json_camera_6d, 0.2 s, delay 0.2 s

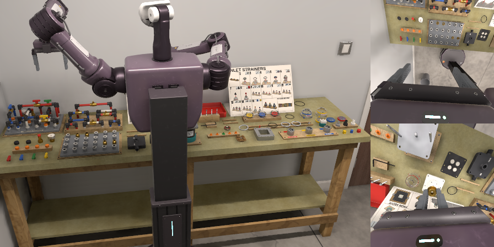R -84 -114 2032, -1 87 49, -85 25 -47, 20. L -589 -250 1615, 0 88 48, 99 -8 14, 110. Base. Camera 1064, 0 -87 -49
{"right": {"position": [-0.084, -0.114, 2.032], "rotation": [0.532, 0.415, -0.738, -0.847, 0.255, -0.467], "gripper": 0.020}, "left": {"position": [-0.589, -0.250, 1.615], "rotation": [-0.159, -0.477, 0.864, 0.987, -0.076, 0.140], "gripper": 0.110}, "base": [0.000, 0.000, 0.000]}

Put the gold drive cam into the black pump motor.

{"right": {"position": [-0.050, -0.099, 1.956], "rotation": [0.689, 0.354, -0.633, -0.725, 0.327, -0.606], "gripper": 0.000}, "left": {"position": [-0.588, -0.250, 1.614], "rotation": [-0.159, -0.477, 0.864, 0.987, -0.074, 0.141], "gripper": 0.110}, "base": [0.000, 0.000, 0.000]}
